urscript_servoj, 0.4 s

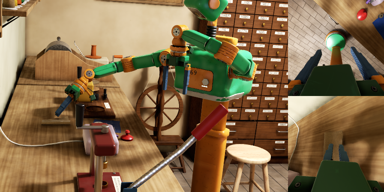R joints -12 73 3 59 114 -33 6, 404 -537 36, 74 -10 -66, -60 -53 -60, 16. L joints 112 2 -76 91 -67 103 -85, 278 -30 226, 0 0 -100, 0 -100 0, 80. Torso joints 805. Camera 1732 752 607, -82 -52 -25, -55 83 8
servoj([-0.2025, 1.2795, 0.0566, 1.0301, 1.9975, -0.5770, 0.1083]) # right
rq_move(205) # right
servoj([1.9525, 0.0357, -1.3240, 1.5952, -1.1719, 1.8021, -1.4840]) # left
rq_move(0) # left
set_torso([0.805])

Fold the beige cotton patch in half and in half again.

servoj([-0.3906, 1.3892, 0.1828, 1.1479, 1.9386, -0.5810, 0.1336]) # right
rq_move(190) # right
servoj([1.9538, 0.0348, -1.3234, 1.5891, -1.1716, 1.8047, -1.4882]) # left
set_torso([0.804])
